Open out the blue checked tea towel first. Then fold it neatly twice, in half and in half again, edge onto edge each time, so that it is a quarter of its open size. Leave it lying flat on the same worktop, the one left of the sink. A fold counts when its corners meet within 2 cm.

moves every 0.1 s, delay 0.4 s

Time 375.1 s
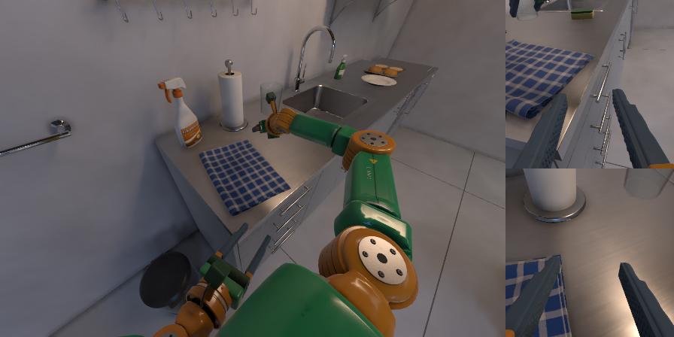C545 R515591391482560578597500523064e557553306 L505597289547531583587500451049e427575228 E458545

R499500499
hold
R500494497e499495501 L501495498e501498500
R500487498e499488501 L500488498e500490500
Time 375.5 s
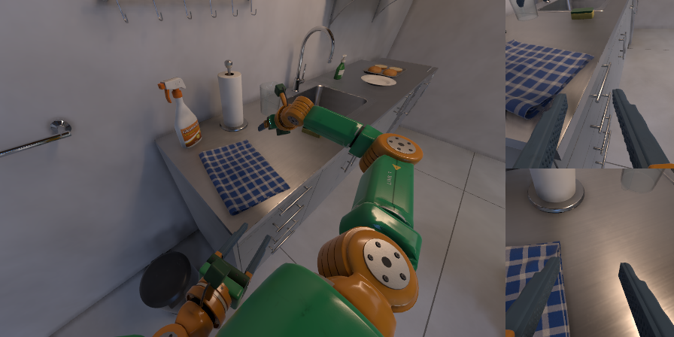C545 R519586385480564574597500526064e564552302 L504597289547531583587500451049e427575228 E458545

R500480498e499481501 L500481498e500482501
R500474498e498479501 L500475498e500476502
R500472498e498477501 L500473498e500475502
R500476498e499478501 L500476499e500477501
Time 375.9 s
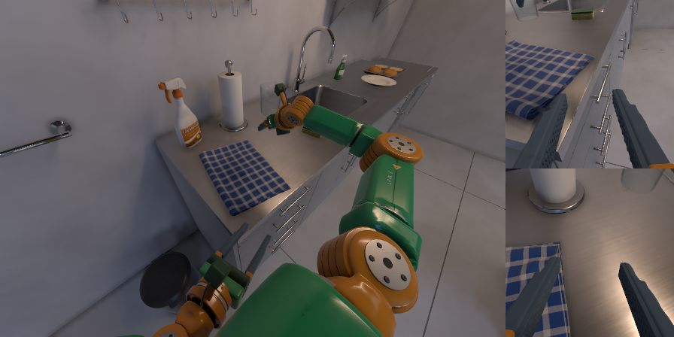C545 R519586384480564574597500525064e564552302 L505597289547531583587500451049e427576228 E458545

R500479499e499479501 L500480499e500479500
R500479499e499478501 L500479499e500478500
R500477498e499477501 L499478498e500477500
R500477498e499478501 L500478498e500478500
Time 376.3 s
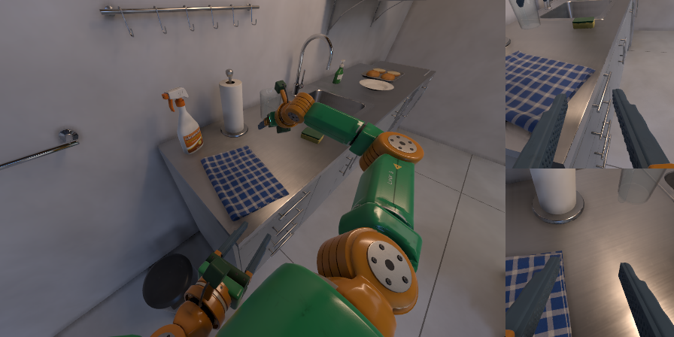C545 R519584384480564574597500525064e564552302 L505595289547531583587500451049e427575229 E458545

R500481498e499478501 L500481498e501480499
R500487498e499481501 L500487499e501485499
Le501493499
hold
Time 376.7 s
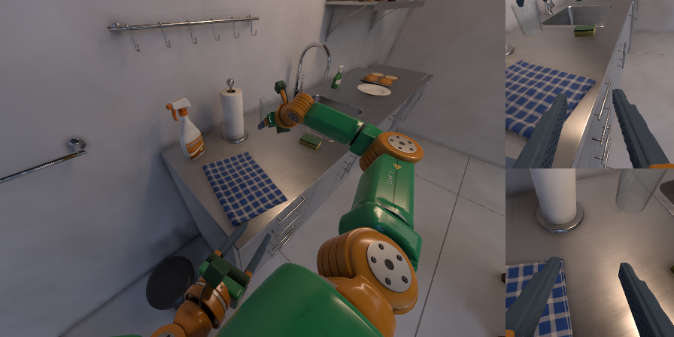C545 R519585384480564574597500525064e564552302 L504595289547531583587500451049e427576228 E458545

hold
hold
hold
hold
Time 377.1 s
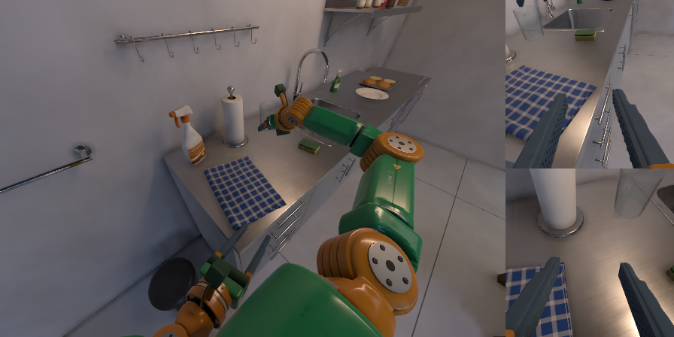C545 R519587384480564574597500525064e564552302 L504597289547531583587500451049e427576228 E458545

hold
L500499498
hold
hold
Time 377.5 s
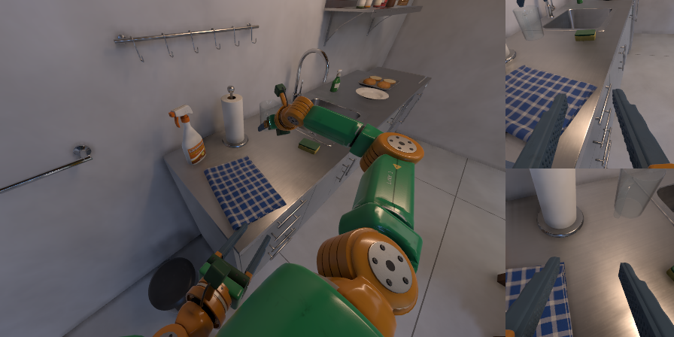C545 R519587384480564574597500525064e564551302 L504597289547531583587500451049e427576228 E458545

hold
hold
hold
hold
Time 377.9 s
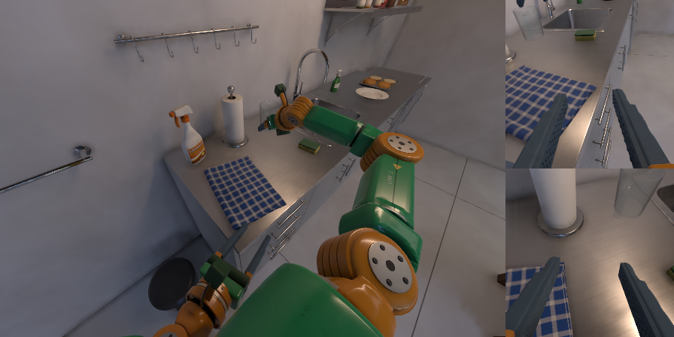C545 R519587384480564574597500525064e564551302 L505597289547531583587500451049e427576228 E458545

done
